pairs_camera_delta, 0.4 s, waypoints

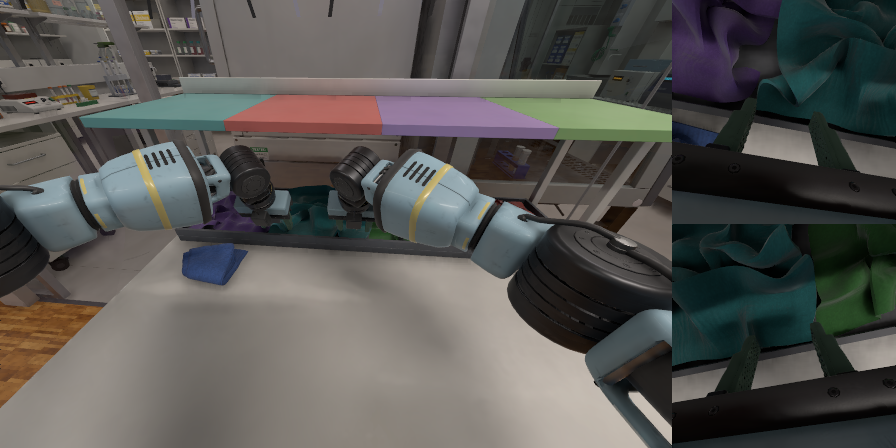R 45 5 601, 5 44 90, 99 6 -8, 56. L -152 -1 614, 5 44 90, 99 6 -8, 58. Base. Head 6 35. Camera 1224, 0 -81 -58

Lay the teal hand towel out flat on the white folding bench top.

R: position x=+0 y=+11 z=+21 rotation rx=-1.9 ry=-0.3 rz=+0.4 grip=+5 | L: position x=+1 y=+11 z=+20 rotation rx=-3.6 ry=-0.2 rz=+0.4 grip=+5 | base forward=+0 left=+0 turn_left=+0.0
